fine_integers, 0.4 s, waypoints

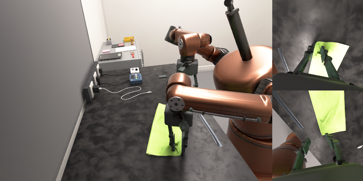R 557 130 90, 0 0 -100, 95 -31 0, 65. L 669 410 28, -1 0 -100, 95 -31 -1, 26. Camera 813 932 580, 0 -88 -48, -99 6 -10
55726,13049,9037,25388,18483,-53,6465,66926,40988,2837,-25387,-18486,108,2586

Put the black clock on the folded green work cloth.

55728,13042,9017,25395,18494,-49,6468,66259,41255,2866,-25400,-18482,108,2987
